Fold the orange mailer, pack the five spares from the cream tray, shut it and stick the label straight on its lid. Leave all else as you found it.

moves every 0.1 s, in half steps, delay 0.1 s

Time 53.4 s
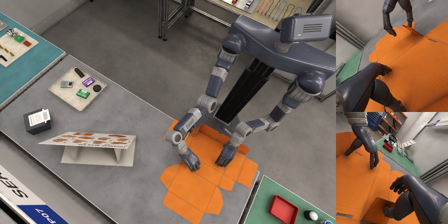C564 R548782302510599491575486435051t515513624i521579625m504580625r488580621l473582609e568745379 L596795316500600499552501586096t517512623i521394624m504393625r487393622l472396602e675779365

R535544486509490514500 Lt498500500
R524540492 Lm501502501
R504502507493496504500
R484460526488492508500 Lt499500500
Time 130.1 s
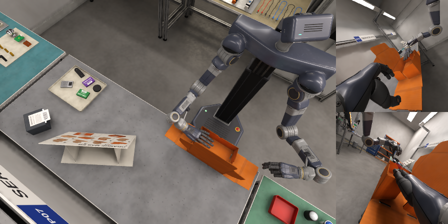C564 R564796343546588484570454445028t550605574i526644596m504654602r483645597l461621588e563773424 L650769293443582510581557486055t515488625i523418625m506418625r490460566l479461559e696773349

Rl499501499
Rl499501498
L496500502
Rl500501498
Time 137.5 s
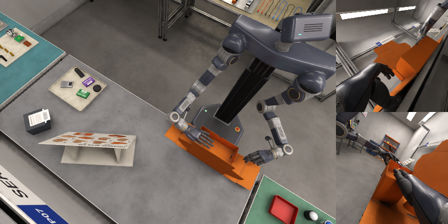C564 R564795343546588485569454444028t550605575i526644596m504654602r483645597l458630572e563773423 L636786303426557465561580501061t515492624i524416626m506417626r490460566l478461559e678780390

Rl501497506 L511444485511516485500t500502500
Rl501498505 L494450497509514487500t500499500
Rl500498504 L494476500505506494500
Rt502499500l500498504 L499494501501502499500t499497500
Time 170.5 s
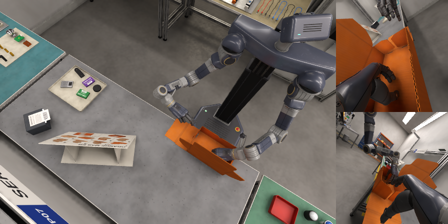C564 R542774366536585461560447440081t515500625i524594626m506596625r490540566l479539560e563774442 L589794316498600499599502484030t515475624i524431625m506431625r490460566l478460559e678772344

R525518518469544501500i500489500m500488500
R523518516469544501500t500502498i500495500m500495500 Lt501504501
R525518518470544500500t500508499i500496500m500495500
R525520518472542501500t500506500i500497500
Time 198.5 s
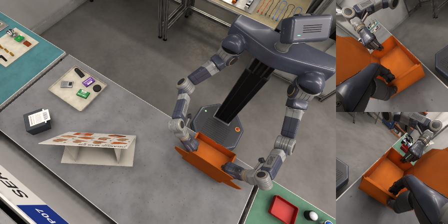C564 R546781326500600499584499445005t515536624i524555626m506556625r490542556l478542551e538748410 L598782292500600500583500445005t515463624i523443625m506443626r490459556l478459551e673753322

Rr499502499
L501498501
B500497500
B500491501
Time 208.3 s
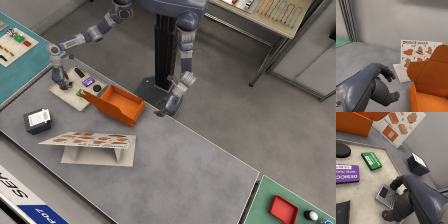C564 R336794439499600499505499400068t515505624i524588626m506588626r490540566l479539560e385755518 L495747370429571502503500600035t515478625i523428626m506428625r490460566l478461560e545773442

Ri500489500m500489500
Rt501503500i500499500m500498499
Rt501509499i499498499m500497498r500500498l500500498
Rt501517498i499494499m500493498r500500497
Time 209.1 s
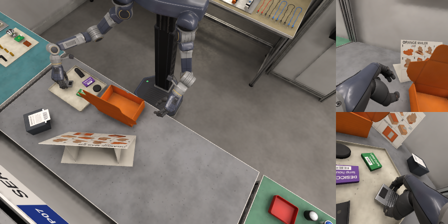C564 R336791439499600499505499400049t515515624i523579625m506579625r490540562l479539556e384754518 L495747370429571502503500600035t515478625i523428626m506428625r490460566l478461560e545773442

R503436503t501521496i500490499m500489498r500500497l500500498
R501466501t499488502i501504501m500506502r500500502l500500502
Rr500500503
Rl500499503
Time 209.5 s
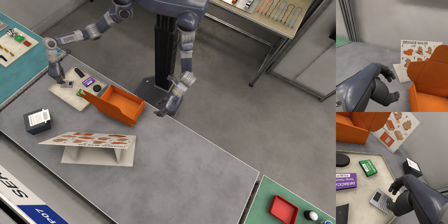C564 R336781439499600499505499400028t515529623i523572625m506571624r490540561l479540555e382752518 L495747370429571502503500600035t515478625i523428626m506428625r490460566l478461560e545773442

Rr500500502l500500502
Ri500501500r500500502l500500502
Rt500497500i500502500m500502500r500500502
Rt500489500i500511500m500510500r500500502
Rt500487500i500513500m500513500
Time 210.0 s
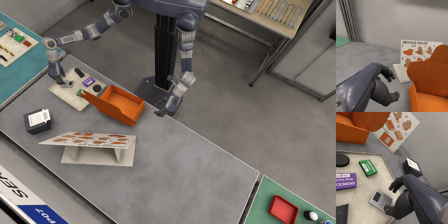C564 R336781439499600499505499400044t515517624i524576625m506577625r490540565l478540559e382752518 L495747370429571502503500600035t515478625i523428626m506428625r490460566l478461560e545773442

Rm500510500
hold
hold
R503500503
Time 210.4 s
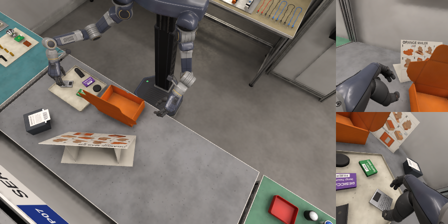C564 R336782439499600499505499400068t515506624i524588625m506588625r490540566l478540559e382752518 L495747370429571502503500600035t515478625i523428626m506428625r490460566l478461560e545773442

R503526503500502500500
R500552503e510512504
R500550503
R500532503
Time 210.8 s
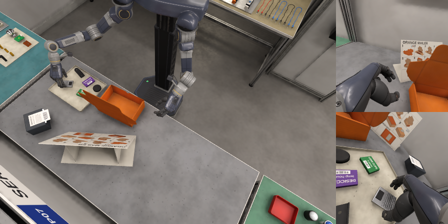C564 R336790439500600500504500400068t515505624i524588625m506588625r490540566l478540559e384754519 L495747370429571502503500600035t515478625i523428626m506428625r490460566l478461560e545773442

R501522501
R504520501
R503512500
R501502501
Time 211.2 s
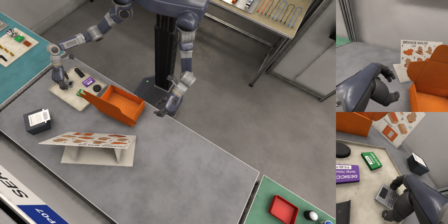C564 R336794439500600499504499400068t515505624i524588625m506588625r490540566l478540559e385755519 L495747370429571502503500600035t515478625i523428626m506428625r490460566l478461560e545773442

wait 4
R501500501m500501500
hold
hold
Rt500509500i500493500m500493500
Rt500513500i500488500m500488500
Rt500513500i500488500m500488500
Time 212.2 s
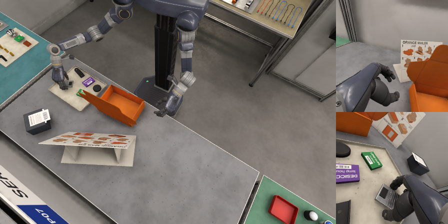C564 R336794439499600499504499400056t515512624i524582626m506583625r490540566l478540559e385756519 L495747370429571502503500600035t515478625i523428626m506428625r490460566l478461560e545773442

Rt501503500i500499500m500499500
Rt501509499i500497499m500499499r500501498l500500499
Rt502518498i499494499m500495499r500500497l501500497
Rt501519497i499491499m500492498
Rt501520497i499488499m500490499r500500497
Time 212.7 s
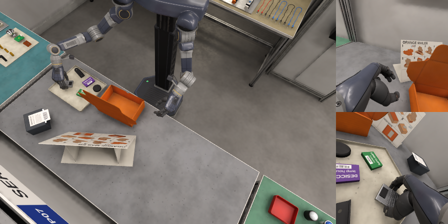C564 R336794439499600500504500400049t515516624i524580625m507580625r490540563l479540556e385755519 L495747370429571502503500600035t515478625i523428626m506428625r490460566l478461560e545773442

Rt501520496m499489498r500500497l500500498
Rl500500498
Rr500500497l500500498
Rm500491498l500501498
hold
R501498501r500501497l500501498
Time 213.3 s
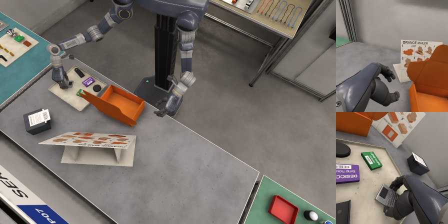C564 R336794439500600499504499400049t515516624i524579625m506579625r490540559l479540553e385755519 L495747370429571502503500600035t515478625i523428626m506428625r490460566l478461560e545773442

R501490501
R501480501
R500470500r499501499l500501499
R501458501
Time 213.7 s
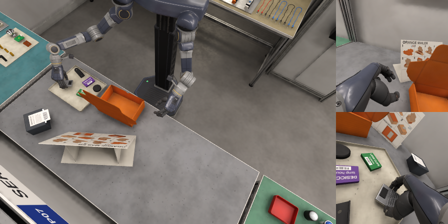C564 R336791439499600500504500400049t515516624i524579625m506579625r490541557l478541552e384755519 L495747370429571502503500600035t515478625i523428626m506428625r490460566l478461560e545773442

R501442501
R501444501r500502499
R503472500
R503492500
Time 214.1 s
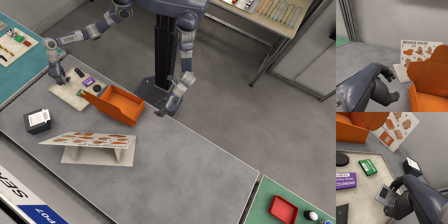C564 R336782439499600499504499400049t515516624i524579625m506579625r490543556l478542551e382752518 L495747370429571502503500600035t515478625i523428626m506428625r490460566l478461560e545773442

R501498501
hold
R524494492500504500500
R571484471500512500500e519524504
R610474455500518500500e527532500
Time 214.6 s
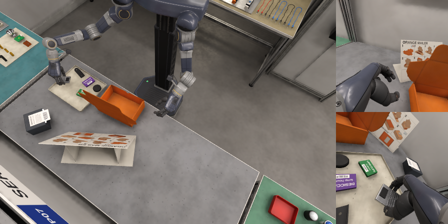C564 R340781437500600500501500400049t515516624i524579625m506579625r490543556l478542551e384754519 L495747370429571502503500600035t515478625i523428626m506428625r490460566l478461560e545773442

R621470452500520500500e528532490
R621470452500518500500e525524479
R620472453500518500500e520516472
R619472455500520500500e516510463
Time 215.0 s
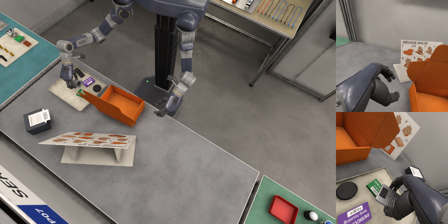C564 R366775426499600500487499401049t515516624i524579625m506579625r490543556l478542551e390760515 L496747370429571502503500600035t515478625i523428626m506428625r490460566l478461560e545773442

R620472453499520499500e512504454
R620476453500518497500
R620482450501518499500
R620490448500520500500
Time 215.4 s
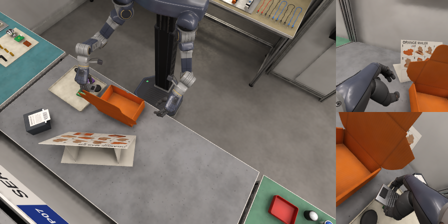C564 R392770415500600500473500404049t515516624i524579625m506579625r490543556l478542551e393760503 L495747370429571502503500600035t515478625i523428626m506428625r490460566l478461560e545773442

R618502446500520500500
R613518449499518499500e531490428
R603538454499516499500e536496441
R579564465500512500500e540512469
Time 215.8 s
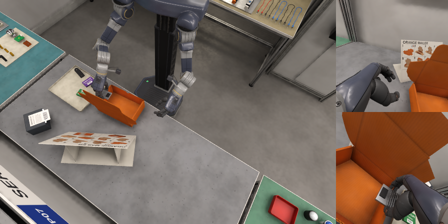C564 R418772403499600500459500409049t515516624i524579625m506579625r490543556l478542551e400759488 L496747369429571502503500600035t515478625i523428626m506428625r490460566l478461560e545773442

R543598483e536530509
R515602498e524534533
R502572504
R497536503
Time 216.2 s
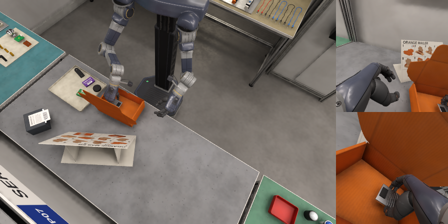C564 R426791399499600501456500410049t515516624i524579625m506579625r490543556l478542551e406765491 L496747369429571502503500600035t515478625i523428626m506428625r490460566l478461560e545773442

R497512503
R499502504
hold
hold
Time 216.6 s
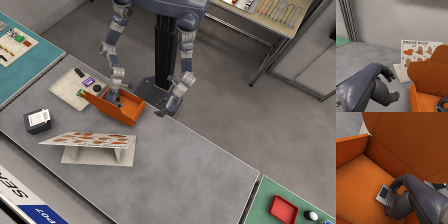C564 R426794400499600500456500410049t515516624i524579625m506579625r490543556l478542551e407766492 L496747369429571502503500600035t515478625i523428626m506428625r490460566l478461560e545773442

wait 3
R499500501
hold
hold
R499500501500502500500t501512498i499494499m500495499
Rt500501500i500499500m500499500
Rt500499500i500501500m500501500
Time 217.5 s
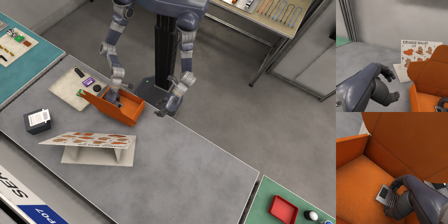C564 R426794400499600500455500411051t514514624i524580625m507580625r490543556l478542551e407766492 L496747370429571502503500600035t515478625i523428626m506428625r490460566l478461560e545773442

Rt500498500i500503500m500503500
Rt500497500i500504500m500504500
Rt500493500i500508500m500508500r500499502l500499501
Rt500492500i500510500m500510500r500498504l501498503
Rt501494500i500509500m500509500r500497505l501498506
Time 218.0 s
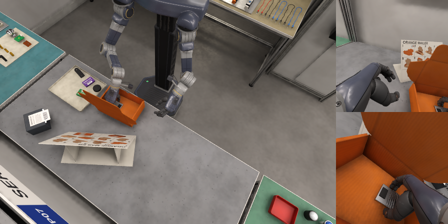C564 R426795400499600500455500411065t514508624i524587625m507587625r490542558l478541552e407766492 L496747370429571502503500600035t515478625i523428626m506428625r490460566l478461560e545773442

Ri500503500m500507500r500499506l500500504
Ri500498500l500499503
R499480504r500500504l500500502
R495440506m499501501r500500502
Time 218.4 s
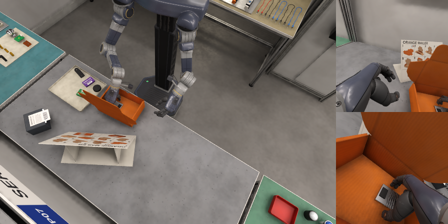C564 R426793400499600500455500411072t515505624i524589625m507593625r490541564l478539557e406765492 L496747369429571502503500600035t515478625i523428626m506428625r490460566l478461560e545773442

R492410506i500499500m500496500r500500502l500500502
R492400506m500495500e475462463
R474414514500498500500e470466480
R435442532m500498500l501500501e467486518
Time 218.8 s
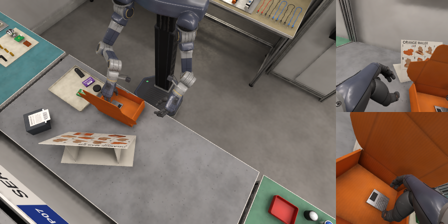C564 R423774401499600500456499410069t515505624i524588625m506589625r490541566l478539559e401759486 L496747369429571502503500600035t515478625i523428626m506428625r490460566l478461560e545773442

R404468547500496500500e465502549
R396486553e468510563
R396496553500496500500e475510565
R398506548500496500500
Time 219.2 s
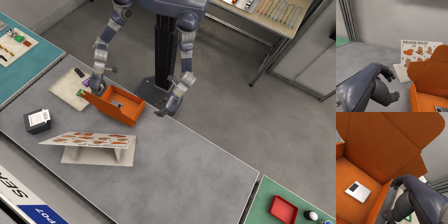C564 R400769412499600499458499409069t515505624i524588625m506589625r490541566l479539560e395760499 L495747370429571502503500600035t515478625i523428626m506428625r490460566l478461560e545773442

R398520539500496500500
R398538531
R399548523500496500500
R399550521500496500500e494500533
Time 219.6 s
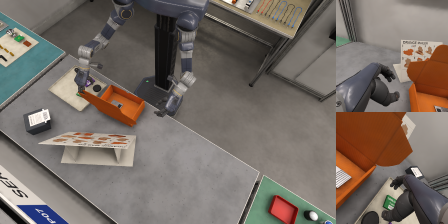C564 R378777419500600500461500408069t515505624i524588625m506589625r490541566l479539560e394763511 L496747370429571502503500600035t515478625i523428626m506428625r490460566l478461560e545773442

R419540517e492496523
R459518509
R492502503
hold
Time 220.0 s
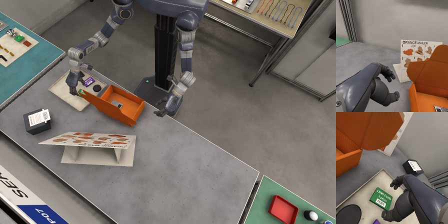C564 R367782421500600500462500408069t515505624i524588625m506589625r490541566l479539560e393763514 L495747370429571502503500600035t515478625i523428626m506428625r490460566l478461560e545773442

hold
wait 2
R504500501
hold
R503498500
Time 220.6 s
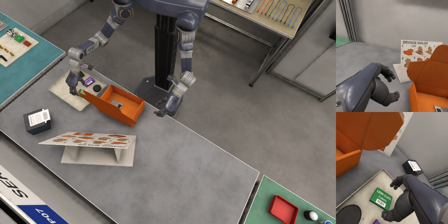C564 R367782421500600500462500408069t515505624i524588625m506589625r490541566l479539560e393763514 L495747370429571502503500600035t515478625i523428626m506428625r490460566l478461560e545773442

hold
hold
R501526501t500503500i500498500m500498500
R500554500t500506500i500497500m500497500l500500499
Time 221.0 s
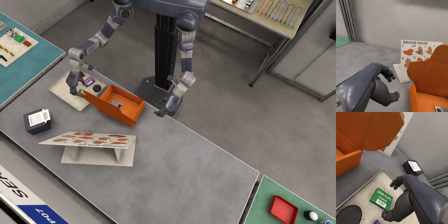C564 R367783420499600499462499408069t515505624i524588625m506589625r490541566l479539560e394764514 L495747370429571502503500600035t515478625i523428626m506428625r490460566l478461560e545773442

R501558501t500502500i500498500m500498500l500499500
R501544501
R501524501
hold
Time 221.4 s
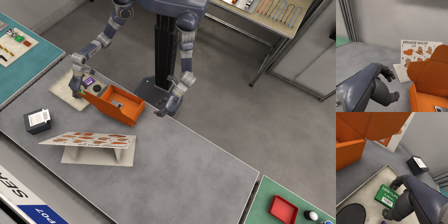C564 R367794420500600500462500408064t515508624i524586625m506586625r490541566l479539560e398767515 L495747370429571502503500600035t515478625i523428626m506428625r490460566l478461560e545773442

hold
Rt500504500i500496500m500496500
R501500501t500512500i500488500m500488500
Rt500512500i500488500
